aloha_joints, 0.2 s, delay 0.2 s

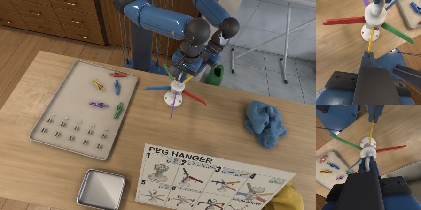R joints -31 22 88 0 -110 -105, 491 32 995, 0 0 -100, 69 72 0, 11. L joints 5 -9 107 30 -84 -66, 436 135 926, 26 -47 -84, -88 -48 -1, 4. Torso joints 806. Camera 852 -205 1556, -41 19 -89, 24 97 9
[0.083, -0.160, 1.871, 0.518, -1.469, -1.150, 0.04, -0.541, 0.381, 1.530, 0.001, -1.914, -1.836, 0.12, 0.806]

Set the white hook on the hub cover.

[0.085, -0.161, 1.872, 0.520, -1.468, -1.150, 0.00, -0.536, 0.381, 1.528, 0.011, -1.914, -0.946, 0.00, 0.806]
